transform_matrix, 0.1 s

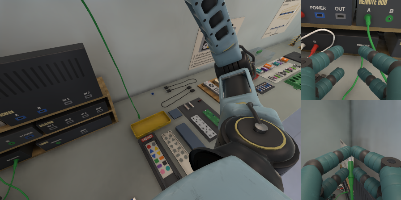R 422 -112 1390, 49 87 9, 87 -49 0, 0, tips 18 -5 131, 19 7 131, -19 10 132, -19 -10 131. L 471 298 918, 95 -8 -31, -9 -100 0, 19, tips 19 18 131, 19 -18 131, -19 -18 131, -19 18 131. Base. Head -40 46. Camera 114 -52 1360, 53 -45 -72, -64 -77 0
right matrix: -0.042 0.872 0.487 0.422 -0.077 -0.489 0.869 -0.112 0.996 -0.001 0.087 1.390; gripper: 0.000; thumb: 0.018 -0.005 0.131; index: 0.019 0.007 0.131; middle: -0.019 0.010 0.132; ring: -0.019 -0.010 0.131
left matrix: 0.308 -0.088 0.947 0.471 -0.029 -0.996 -0.083 0.298 0.951 -0.002 -0.310 0.918; gripper: 0.019; thumb: 0.019 0.018 0.131; index: 0.019 -0.018 0.131; middle: -0.019 -0.018 0.131; ring: -0.019 0.018 0.131
base: 0.000 0.000 0.000
head: -0.699 0.801

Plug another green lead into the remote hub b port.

right matrix: -0.042 0.864 0.502 0.430 -0.076 -0.504 0.860 -0.068 0.996 -0.002 0.087 1.388; thumb: 0.018 0.003 0.127; index: 0.019 -0.004 0.126; middle: -0.019 -0.003 0.126; ring: -0.019 0.003 0.125
left matrix: 0.310 -0.089 0.947 0.471 -0.031 -0.996 -0.084 0.298 0.950 -0.003 -0.311 0.918; thumb: 0.019 0.017 0.131; index: 0.019 -0.017 0.131; middle: -0.019 -0.017 0.131
head: -0.697 0.801
